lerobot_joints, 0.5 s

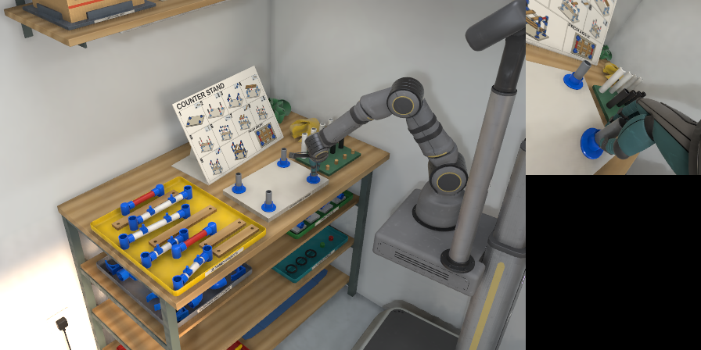R joints -26 27 -10 111 -54 50 123, 493 7 64, 7 -8 -99, 40 -91 10, 11, tips 13 26 104, 18 51 106, 4 47 104. Torso joints 505. Base. Camera -292 1342 1097, 50 -66 -57, -80 -60 0
{"j1.pos": -25.5, "j2.pos": 27.0, "j3.pos": -9.5, "j4.pos": 110.8, "j5.pos": -53.8, "j6.pos": 49.8, "j7.pos": 122.9, "grip.pos": 14, "thumb_x.pos": 12.9, "thumb_y.pos": 25.8, "thumb_z.pos": 104.1, "index_x.pos": 17.9, "index_y.pos": 51.5, "index_z.pos": 105.5, "middle_x.pos": 3.7, "middle_y.pos": 47.3, "middle_z.pos": 104.0, "t1.pos": 505.3, "forward.pos": 0.0, "left.pos": 0.0, "turn_left.pos": 0.0}

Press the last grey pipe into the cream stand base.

{"j1.pos": -25.6, "j2.pos": 27.7, "j3.pos": -9.7, "j4.pos": 110.9, "j5.pos": -54.2, "j6.pos": 49.2, "j7.pos": 123.8, "grip.pos": 0, "thumb_x.pos": 14.5, "thumb_y.pos": 38.0, "thumb_z.pos": 101.0, "index_x.pos": 17.7, "index_y.pos": 40.7, "index_z.pos": 101.3, "middle_x.pos": 3.7, "middle_y.pos": 43.7, "middle_z.pos": 103.3, "t1.pos": 505.3, "forward.pos": 0.0, "left.pos": 0.0, "turn_left.pos": 0.0}
